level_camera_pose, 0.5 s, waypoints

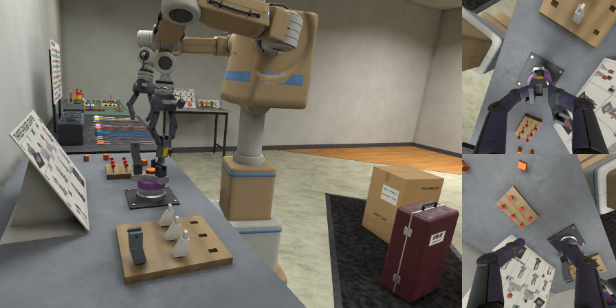R -346 179 1214, -6 97 -22, 96 -1 -27, 47, tips 0 -32 146, 0 32 147. L -200 209 956, 0 100 0, -58 0 -81, 21, tips 0 19 145, 0 -19 146. Base. Camera 422, 2 24 97, 100 -8 0
R413545553494597478596499473047t500500500i500500500 L450552489500600500442500419021t500500500i500500500 B500500500

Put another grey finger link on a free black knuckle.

L450556489499600501442500419006t500472486i500539477
